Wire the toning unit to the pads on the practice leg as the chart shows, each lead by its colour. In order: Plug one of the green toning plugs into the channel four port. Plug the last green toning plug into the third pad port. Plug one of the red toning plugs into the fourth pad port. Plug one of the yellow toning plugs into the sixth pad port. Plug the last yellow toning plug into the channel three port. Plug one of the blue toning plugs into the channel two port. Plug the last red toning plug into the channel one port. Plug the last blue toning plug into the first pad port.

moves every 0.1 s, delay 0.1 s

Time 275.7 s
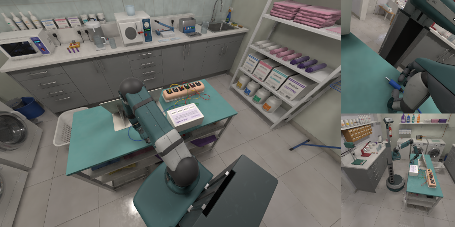C550 R460706356514599507544500410012t517528606i518566608m507543574e464579341 E456550

hold
hold
R499501500t500505500i500495500
R499501501
Ri500495500
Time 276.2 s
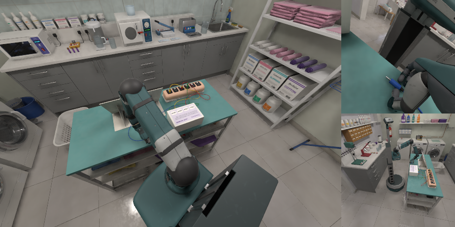C550 R459706356514599507544500410007t517531606i518563608m507543574e464579341 E456550

Ri500495500
Ri500495500
Rt501502500i501495500
Rt500503500i500495500
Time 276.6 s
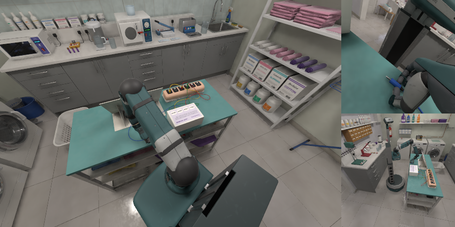C550 R459706357514599507544500410002t518533606i519557608m507543574e464579341 E456550

R500501500t501500500i500499500
Rt501503498i501497498m500500498
R500501500t501506496i501494496m500500497
R500500500t500507496i501493496m500500497
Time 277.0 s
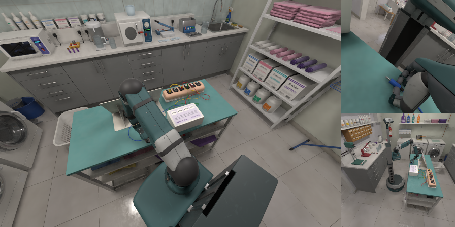C550 R459706357514599507544500410001t518534605i519556607m507543572e464579341 E456550

R500498500t500508497i501492496m500500497
R499495500m500500497
R500491499m500500497
R500487499m500500497
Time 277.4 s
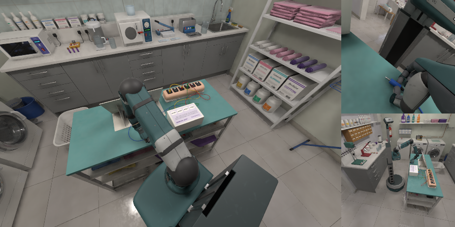C550 R459704356514599507544500410000t517535606i519556607m507544568e465577340 E456550

R501484499
R502484499m500500497
R501490500
R501496500
